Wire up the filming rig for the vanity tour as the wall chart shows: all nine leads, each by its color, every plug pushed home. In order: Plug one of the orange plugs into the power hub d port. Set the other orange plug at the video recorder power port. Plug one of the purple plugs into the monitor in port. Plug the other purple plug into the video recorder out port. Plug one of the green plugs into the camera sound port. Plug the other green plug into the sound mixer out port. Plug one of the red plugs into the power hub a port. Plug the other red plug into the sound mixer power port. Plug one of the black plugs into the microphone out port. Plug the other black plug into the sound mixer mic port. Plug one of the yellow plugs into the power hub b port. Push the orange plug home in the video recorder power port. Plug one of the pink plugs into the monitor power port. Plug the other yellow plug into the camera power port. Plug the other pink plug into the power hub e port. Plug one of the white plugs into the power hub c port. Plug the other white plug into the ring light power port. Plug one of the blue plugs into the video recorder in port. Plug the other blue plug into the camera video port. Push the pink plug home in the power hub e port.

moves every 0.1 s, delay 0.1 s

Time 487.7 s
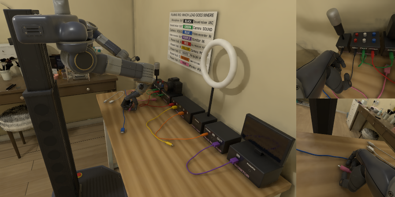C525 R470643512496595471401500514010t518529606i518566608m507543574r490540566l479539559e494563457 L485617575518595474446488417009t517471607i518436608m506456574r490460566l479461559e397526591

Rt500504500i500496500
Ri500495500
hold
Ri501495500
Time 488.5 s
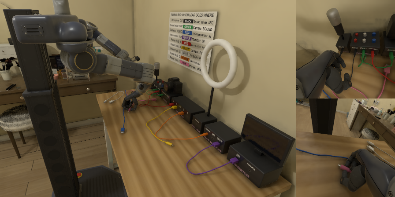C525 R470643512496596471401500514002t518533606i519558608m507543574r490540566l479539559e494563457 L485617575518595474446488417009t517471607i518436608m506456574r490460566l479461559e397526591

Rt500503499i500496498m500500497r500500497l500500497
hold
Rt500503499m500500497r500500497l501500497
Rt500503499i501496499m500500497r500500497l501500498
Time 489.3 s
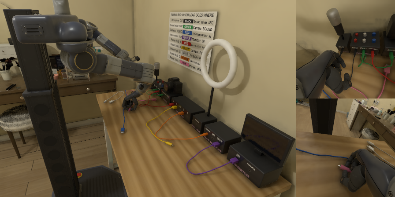C525 R470643512496596471401500514001t518534606i519557608m507543567r490540560l479540554e495563457 L485617575518595474446488417009t517471607i518436608m506456574r490460566l479461559e397526591

R500490497t501509496i501491495r500501498l500501498
R500489497500499500500t501505498i500495497m500501498r500501498
R500490495500498500500i500495498m500501498r500501498
R500492491500497500500l500501499
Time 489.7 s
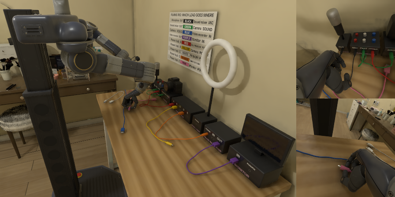C525 R470639511496596471401500513001t517534606i519557608m507544564r490541558l479541552e497561455 L485617575518595474446488417009t517471607i518436608m506456574r490460566l479461559e397526591

R502493486500495500500m500501499r499501499
R505493479500493500500r499501499
R508494470500492500500
R510494462500492500500
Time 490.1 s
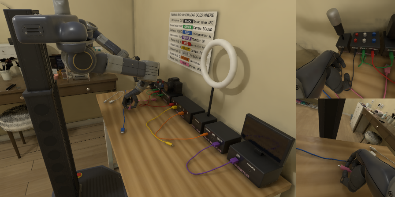C525 R472637504499596471400501505002t518534606i518557608m507545563r490542556l478542551e501558449 L485617575518595474446488417009t517471607i518436608m506456574r490460566l479461559e397526591

R513494455500490500500
R515495450500489500500t500505498i501494497
R515496449500490500500t500506498i501493496
R514496450499490500500t501507497i502492495
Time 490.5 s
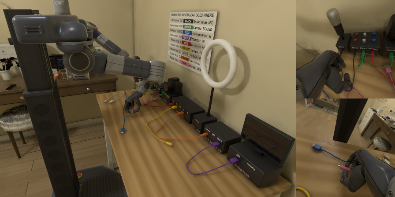C525 R478634484504596471401501490002t517534606i518557608m507545563r490542556l478542551e508555433 L485617575518595474446488417009t517471607i518436608m506456574r490460566l479461559e397526591

R514497450499490500500t501508496i502491495
R513498450499491501500t501510495i502490494
R514498451500492501500t502511495
R516498452500492500500i502490494
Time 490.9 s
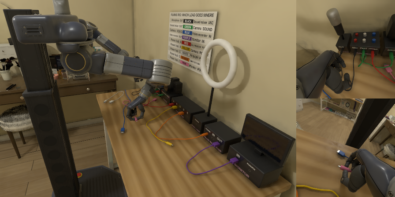C525 R484633462507596472403500475001t517535606i519556608m507545563r490542556l478542551e511550416 L485617575518595474446488417009t517471607i518436608m506456574r490460566l479461559e397526591

R516499455499492500500
R514499458499493500500
R512499461500494500500t501508496i500491495r500501499
R511499465500494500500t501505498i499494497
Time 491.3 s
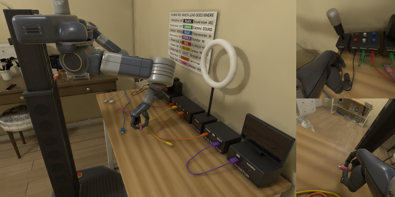C525 R491633443510596473406500465001t517535606i521556608m507545563r490542556l478542551e510545403 L485617575518595474446488417009t517471607i518436608m506456574r490460566l479461559e397526591

R509499471499494500500t501504498i500495497
R508500475499495499500i501495497
R507500479500497500500
R506500483500497500500
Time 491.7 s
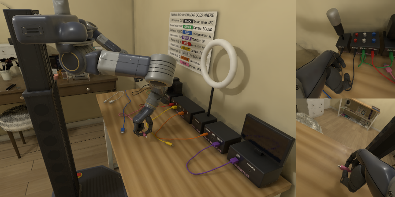C525 R495633430513596474410500457001t518534606i519557608m507545563r490543556l478542551e508542396 L485617575518595474446488417009t517471607i518436608m506456574r490460566l479461559e397526591

R505500487e497499490
R504499490500498500500
R502499492
R502499495
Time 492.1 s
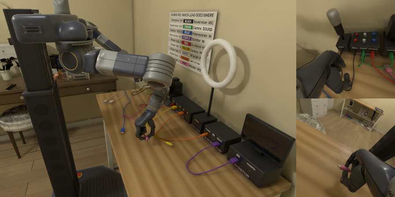C525 R498633425513596474411500454001t518534606i518557608m507545563r490543556l478542551e507541392 L485617575518595474446488417009t517471607i518436608m506456574r490460566l479461559e397526591

hold
R500500499
R499500499
hold
hold
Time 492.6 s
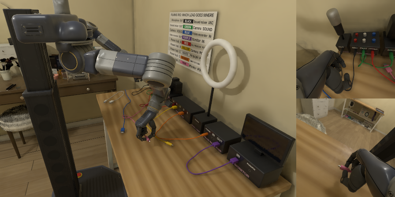C525 R498633424513596474411500454001t518534606i518557608m507545563r490543556l478542551e507541392 L485617575518595474446488417009t517471607i518436608m506456574r490460566l479461559e397526591

R500500498
R501500496500499500500
R502500493
R503500491500498499500
R505500487500498499500
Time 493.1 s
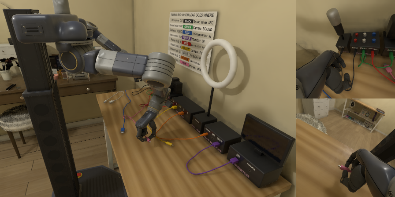C525 R499633422514596474412500453001t518534606i518557608m507545563r490543556l478542551e507540391 L485617575518595474446488417009t517471607i518436608m506456574r490460566l479461559e397526591

R506500483500497500500
R508500479500497500500
R509500477500496500500
R509500475500496500500
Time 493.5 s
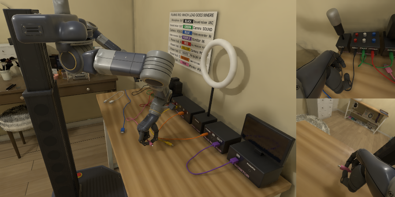C525 R503633414515596475414500449001t518534606i518557608m507545563r490543556l478542551e505537386 L485617575518595474446488417009t517471607i518436608m506456574r490460566l479461559e397526591

R510500473500496500500
R511500473500496500500e491500482
R511500475500496500500e489506480
R509500479500496500500
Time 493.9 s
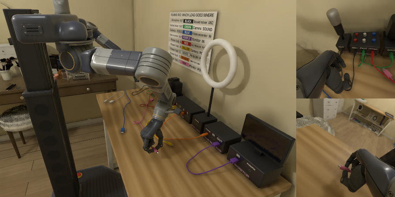C525 R507633403516596476417500444001t518534606i518557608m507545563r490543556l478542551e501537378 L485617575518595474446488417009t517471607i518436608m506456574r490460566l479461559e397526591

R507500482500497499500
R505500486500498499500
R503500490500498500500
R502500493
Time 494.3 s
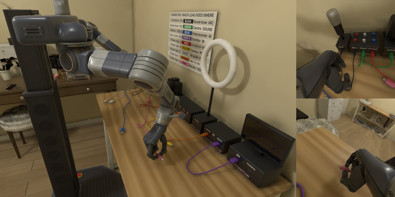C525 R511634396518596477420501440001t518534606i518557608m507545563r490543556l478542551e499535375 L485617575518595474446488417009t517471607i518436608m506456574r490460566l479461559e397526591

R501500495500499500500
hold
hold
hold
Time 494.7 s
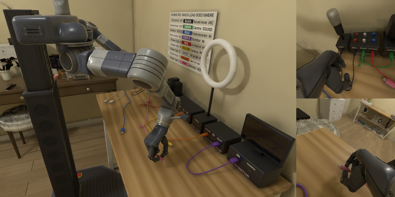C525 R511634394518596477421500439001t518534606i518557608m507545563r490543556l478542551e498535375 L485617575518595474446488417009t517471607i518436608m506456574r490460566l479461559e397526591

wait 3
R499500500
hold
hold
R499499500
R499499499
R500499496500499500500e498505496
R501500493
R501500491500499500500e494506492
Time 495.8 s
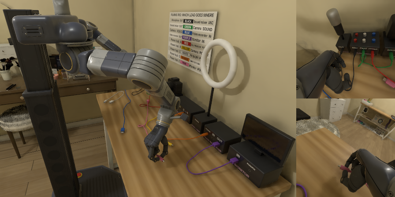C525 R511633393518596477421500439001t518534606i518557608m507545563r490543556l478542551e498536373 L485617575518595474446488417009t517471607i518436608m506456574r490460566l479461559e397526591

R502499490500498500500
R503498487500497500500
R505497484500497499500e494497492
R506497481500497499500
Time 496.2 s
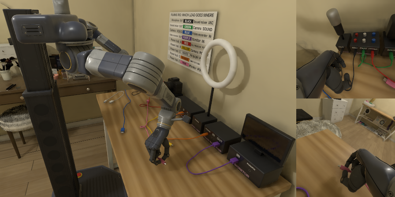C525 R513633388519596478423500436001t518534606i518557608m507545563r490543556l478542551e495536369 L485617575518595474446488417009t517471607i518436608m506456574r490460566l479461559e397526591

R506498478500496500500
R508498475500495500500e487502485
R510497472500494500500
R511498471500493500500e488498488
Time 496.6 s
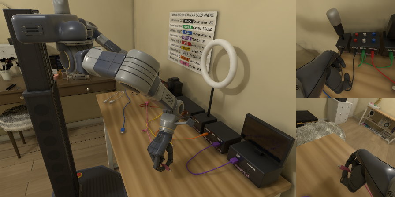C525 R516632378520596479428500431001t518534606i518557608m507545563r490543556l478542551e489535364 L485617575518595474446488417009t517471607i518436608m506456574r490460566l479461559e397526591

R512497471499492499500e487501488 Le502500500
R513497474500492499500e487504488
R514499477500491500500
R514500483500487500500e494499495
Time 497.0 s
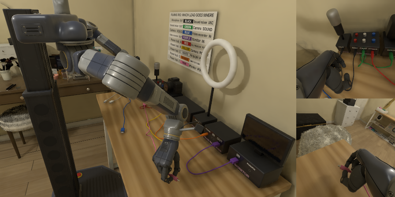C525 R522631366523596482436501423001t518534606i518557608m507545563r490543556l478542551e484535359 L485617575518595474446488417009t517471607i518436608m506456574r490460566l479461559e397526592

R515500487500484500500e492502493
R517500489500483500500e492504493
R520500490500482499500
R523500494500482499500e498502498
